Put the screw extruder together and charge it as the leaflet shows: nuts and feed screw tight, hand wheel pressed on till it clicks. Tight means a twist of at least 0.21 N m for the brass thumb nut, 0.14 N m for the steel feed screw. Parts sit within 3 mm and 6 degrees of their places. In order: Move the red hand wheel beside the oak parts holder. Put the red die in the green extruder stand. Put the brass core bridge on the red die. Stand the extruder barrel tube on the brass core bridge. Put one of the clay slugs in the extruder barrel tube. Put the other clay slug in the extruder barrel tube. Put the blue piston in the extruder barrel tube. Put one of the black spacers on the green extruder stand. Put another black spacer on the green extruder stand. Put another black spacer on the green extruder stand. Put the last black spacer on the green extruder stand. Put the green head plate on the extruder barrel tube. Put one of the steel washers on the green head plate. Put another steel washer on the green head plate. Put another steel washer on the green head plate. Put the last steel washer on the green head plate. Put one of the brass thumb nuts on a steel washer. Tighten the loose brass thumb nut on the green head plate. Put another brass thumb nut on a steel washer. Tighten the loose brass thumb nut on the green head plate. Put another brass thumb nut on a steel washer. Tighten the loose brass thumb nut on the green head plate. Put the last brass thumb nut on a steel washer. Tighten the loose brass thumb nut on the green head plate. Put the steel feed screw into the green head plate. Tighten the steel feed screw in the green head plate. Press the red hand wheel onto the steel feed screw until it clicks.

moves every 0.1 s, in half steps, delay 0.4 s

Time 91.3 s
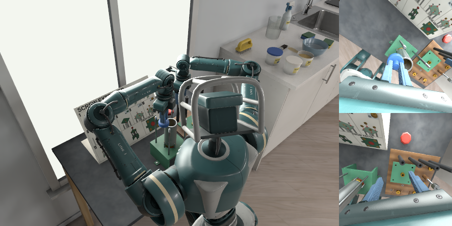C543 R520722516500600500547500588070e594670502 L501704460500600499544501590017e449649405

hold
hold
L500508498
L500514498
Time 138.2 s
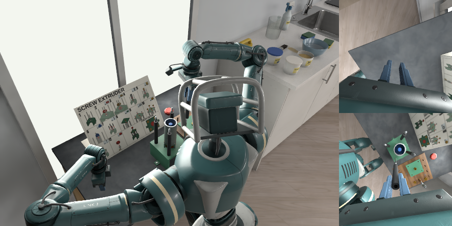C543 R523677463500600499458501591017e590644490 L435752406500600500488500599022e417679335

R498510500
R498512500
R500512500
R500512500
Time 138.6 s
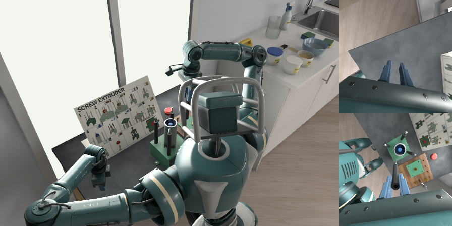C543 R523678463500600499458501591017e590644490 L435752406500600500488500599022e417679335

hold
R500502500
hold
hold
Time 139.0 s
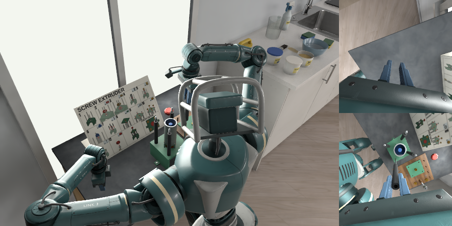C543 R523680463500600499458501591017e590645490 L435752406500600500488500599022e417679335

R500510500
R500520500
R500524500
R500522500
R500514500
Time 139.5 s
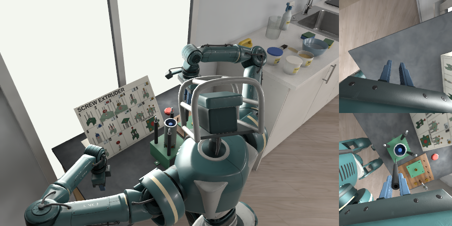C543 R523682463500600499458501591017e590645491 L435752406500600500488500599022e417679335

R500506500
hold
hold
R500518500e504500501
